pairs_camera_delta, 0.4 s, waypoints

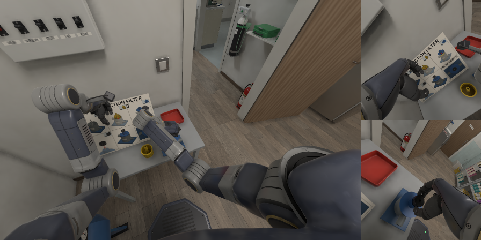R -55 80 711, 0 63 78, 90 -34 27, 33, tips 15 22 124, 23 71 125, 6 71 125, -10 40 66, -21 39 59. L -314 -11 542, 0 63 78, 25 75 -61, 44, tips 15 -17 124, 24 -76 125, 7 -76 125, -10 -40 66, -21 -39 60. Base. Camera 750, 0 -63 -78

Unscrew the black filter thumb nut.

R: position x=+1 y=-1 z=+1 rotation rx=+0.0 ry=-3.7 rz=-4.7 grip=-16 thumb thumb_x=+0 thumb_y=+3 thumb_z=+0 index index_x=+0 index_y=-4 index_z=+0 middle middle_x=-1 middle_y=-3 middle_z=+0 ring ring_x=+0 ring_y=+0 ring_z=-1 little little_x=+0 little_y=+0 little_z=+0 | L: position x=+0 y=+0 z=+0 grip=+1 thumb thumb_x=+0 thumb_y=+0 thumb_z=+0 index index_x=+0 index_y=+0 index_z=+0 middle middle_x=+0 middle_y=+0 middle_z=+0 ring ring_x=+0 ring_y=+0 ring_z=+0 little little_x=+0 little_y=+0 little_z=+0 | base forward=+0 left=+0 turn_left=+0.0
